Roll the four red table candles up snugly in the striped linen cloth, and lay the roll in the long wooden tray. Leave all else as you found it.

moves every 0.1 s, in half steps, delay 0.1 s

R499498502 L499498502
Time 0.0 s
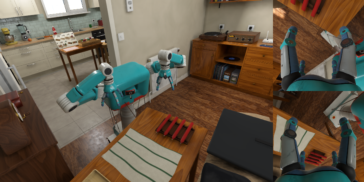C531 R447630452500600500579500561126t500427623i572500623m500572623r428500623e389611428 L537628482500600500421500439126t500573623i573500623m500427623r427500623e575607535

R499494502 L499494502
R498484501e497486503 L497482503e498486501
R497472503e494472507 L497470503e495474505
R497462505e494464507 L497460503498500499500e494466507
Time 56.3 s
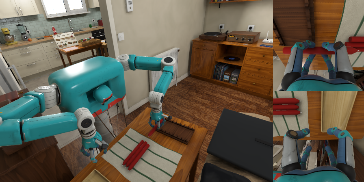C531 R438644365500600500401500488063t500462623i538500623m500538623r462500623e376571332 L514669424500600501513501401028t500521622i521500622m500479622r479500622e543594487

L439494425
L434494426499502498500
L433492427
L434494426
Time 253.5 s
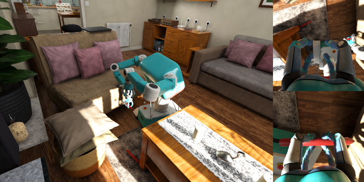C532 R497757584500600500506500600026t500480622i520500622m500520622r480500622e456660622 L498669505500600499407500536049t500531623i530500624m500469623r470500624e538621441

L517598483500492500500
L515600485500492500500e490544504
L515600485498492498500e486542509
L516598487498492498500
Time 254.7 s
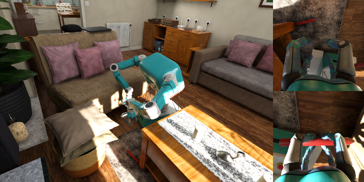C532 R496757583500600500506500600026t500480622i520500622m500520622r480500622e455660621 L507736495504600495402505517055t500534623i534500623m500466623r466500624e542655440

L506548494498496500500
L502514498
hold
hold
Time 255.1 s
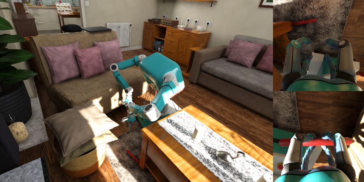C532 R496757583500600500506500600026t500480622i520500622m500520622r480500622e455660621 L508745494505600495401506515055t500534623i534500623m500466623r466500624e543661442

hold
Ri485499493m501483491r516499492
Ri485499493m501483491r516499492 L500500500
Ri485499494m501483492r516499492
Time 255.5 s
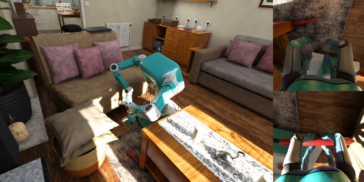C532 R496757583500600500506500600026t500480622i520500622m500520622r480500622e455660621 L508745494505600495401506515055t500534623i534500623m500466623r466500624e543661441

Ri485499493m501483492r516499492
Ri485499493m501483492r516499492 L500502500
Ri485499493m501483492r516499492
Ri485499493m501483492r516499492 L500502500
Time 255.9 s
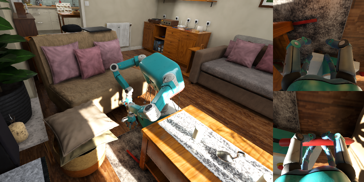C532 R496757583500600500506500600026t500480622i520500622m500520622r480500622e455660621 L508745494505600495401506515055t500534623i534500623m500466623r466500624e543661442

Ri485499493m501483492r516499492 Le476484509
Ri485499493m501483492r516499492 Le460460513
Ri485499493m501483492r516499492 Le451448518
Ri485499493m501483492r516499492 L500502500e449444522
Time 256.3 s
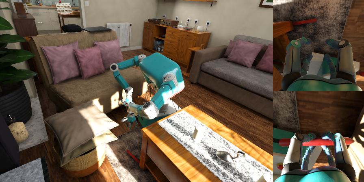C532 R496757583500600500506500600026t500480622i520500622m500520622r480500622e455660621 L508745494505600495401506515055t500534623i534500623m500466623r466500624e540657442

Ri485499493m502483492r516499492 Le449446526
Ri485499493m502483492r516499492 Le449444532
Ri485499493m502483492r516499492 Le449444536
Ri485499493m502483492r516499492 Le449444542
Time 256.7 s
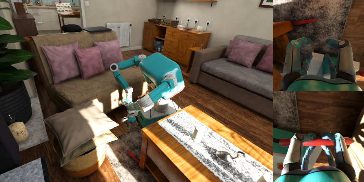C532 R496757583500600500506500600026t500480622i520500622m500520622r480500622e455660621 L508745494505600495401505515055t500534623i534500623m500466623r466500624e531646446

Ri485499493m502483492r516499492 Le450446548
Ri485499493m502483492r516499492 Le450450556
Ri485499493m502483492r516499492 Le452450560
Ri485499493m502483492r516499492 Le456454562
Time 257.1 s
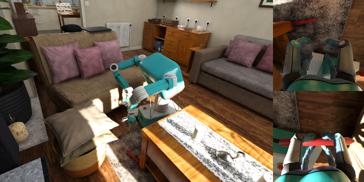C532 R496757583500600500506500600026t500480622i520500622m500520622r480500622e455660621 L508745494505600495401506515055t500534623i534500623m500466623r466500624e521635455

Ri485499493m502483492r516499492 Le470470547
Ri485499493m502483492r516499492
Ri485499493m502483492r516499492
Ri485499493m502484492r516499492 L502502500
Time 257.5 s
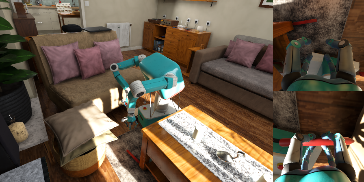C532 R496757583500600500506500600026t500480622i520500622m500520622r480500622e455660621 L507745494505600495401505515055t500534623i534500623m500466623r466500624e516629462

Ri485499493m502484492r516499492
Ri485499493m502483492r516499492 L502510498
Ri485499493m502483492r516499492 L500544496500496500500e502548496
Ri485499493m502484492r516499492 L500580494498494498500e513592484
Ri485499493m502484492r516499492 L500594490496494498500e523610483
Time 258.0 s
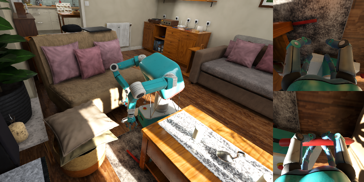C532 R496757583500600500506500600026t500480622i520500622m500520622r480500622e455660621 L507749494505600495401506514055t500534623i534500623m500466623r466500624e517634461

Ri485499493m502484492r516499492 L500594490496492498500e524606495
Ri485499493m502484492r516499492 L498594486496492498500e514590513
Ri485499493m502484492r516499492 L493592482496494500500e505574530
Ri485499493m502484492r516499492 L489588476496494502500
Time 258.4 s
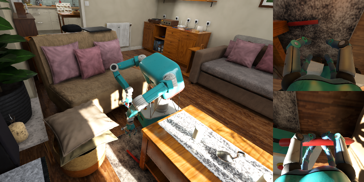C532 R496757583500600500506500600026t500480622i520500622m500520622r480500622e455660621 L507769492508599492401509508055t500534623i534500623m500466623r466500624e523657459

Ri485499493m502484492r516499492 L489586468494494502500
Ri485499493m502484492r516499492 L491582460494494502500
Ri485499493m502484492r516499492 L492576456494494502500
Ri485499493m502484492r516499492 L498568454494496502500
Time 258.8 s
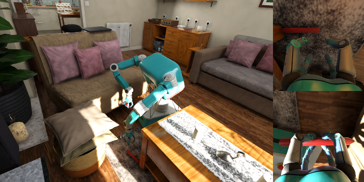C532 R496757583500600500506500600026t500480622i520500622m500520622r480500622e455660621 L505788485508599488400508503055t500534623i534500623m500466623r466500624e526673465

Ri485498493m502484492r516499492 L506558456494498502500
Ri485498493m502484492r516499492 L515548459496498500500
Ri484498493m502484492r516498492 L517540465
Ri484498493m502484492r516498492 L509524480498500500500
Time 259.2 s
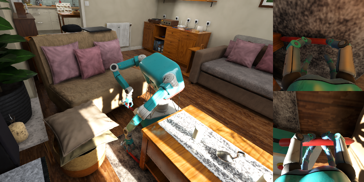C532 R496757583500600500506500600026t500480622i520500622m500520622r480500622e455660621 L506800476508599485400508500055t500534623i534500623m500466623r466500624e532684469

Ri484498493m502484492r516498492
Ri485498493m502484492r516498492
Ri485498493m502484492r516498492
Ri484498492m502484492r516498492
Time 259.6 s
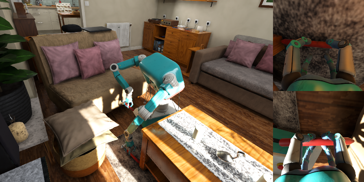C532 R496757583500600500506500600026t500480622i520500622m500520622r480500622e455660621 L508803473508598484400508500055t500534623i534500623m500466623r466500624e534687470

Ri484498492m502484492r516498492
Ri484498493m502484492r516498492 L498504498
Ri485498493m502484492r516498492
Ri485498493m502484492r516498492
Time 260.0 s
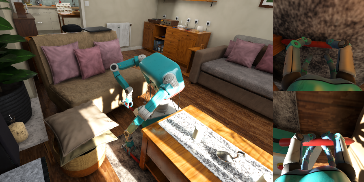C532 R496757583500600500506500600026t500480622i520500622m500520622r480500622e455660621 L508803472508598484400508500055t500534623i534500623m500466623r466500624e534687470

Ri485498493m502484492r516498492
Ri484498493m503484492r516498492
Ri484498492m503484492r516498492
Ri484498492m503484492r516498492 L504516494502500500500
